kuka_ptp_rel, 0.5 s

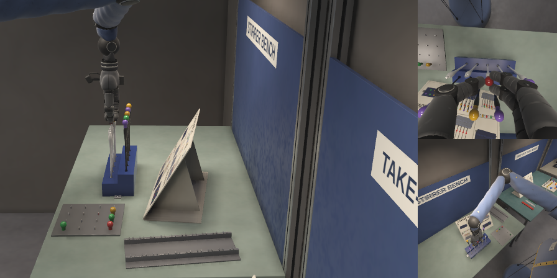R joints 101 13 -111 108 -69 5 111, 656 71 251, 0 0 -100, 29 96 0, 8, tips 0 -16 176, 15 14 178, -15 15 178. Torso joints 911. Base. Camera 268 -1819 866, 36 87 -34, 93 -37 3

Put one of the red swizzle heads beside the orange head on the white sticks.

PTP_REL {A1 -0.20, A2 0.32, A3 -0.21, A4 -0.49, A5 0.10, A6 -0.07, A7 -0.79}
GRIP(3.5)
SET_thumb({thumb_x 0.0, thumb_y -3.2, thumb_z 1.4})
SET_index({index_x 0.0, index_y 2.6, index_z 0.8})
SET_middle({middle_x 0.0, middle_y 1.8, middle_z 0.3})
